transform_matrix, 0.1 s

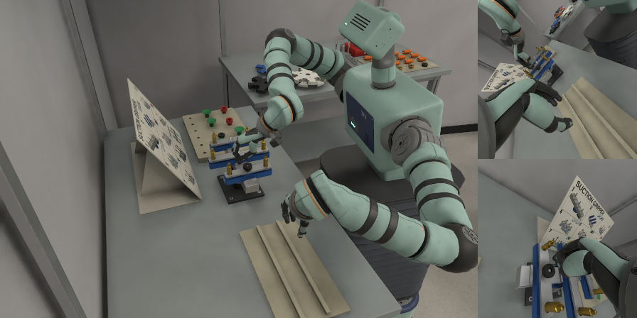R 498 94 142, 0 0 -100, 86 -52 0, 0, tips 18 58 90, 18 63 106, 3 63 105. L 442 357 139, 1 0 -100, -13 99 0, 36, tips 13 -15 104, 18 -64 105, 3 -63 105. Base. Camera 656 911 750, -13 -80 -58, -98 18 -3
right matrix: 0.517 0.856 0.003 0.498 0.856 -0.517 0.000 0.094 0.002 0.002 -1.000 0.142; gripper: 0.000; thumb: 0.018 0.058 0.090; index: 0.018 0.063 0.106; middle: 0.003 0.063 0.105
left matrix: -0.992 -0.129 0.005 0.442 -0.129 0.992 -0.001 0.357 -0.005 -0.002 -1.000 0.139; gripper: 0.036; thumb: 0.013 -0.015 0.104; index: 0.018 -0.064 0.105; middle: 0.003 -0.063 0.105
base: 0.000 0.000 0.000

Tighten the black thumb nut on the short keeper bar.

right matrix: 0.453 0.891 0.002 0.498 0.891 -0.453 0.000 0.093 0.000 0.002 -1.000 0.141; gripper: 0.029; thumb: 0.013 0.017 0.104; index: 0.018 0.062 0.106; middle: 0.003 0.062 0.105
left matrix: -0.992 -0.129 0.005 0.442 -0.129 0.992 0.000 0.356 -0.005 0.000 -1.000 0.139
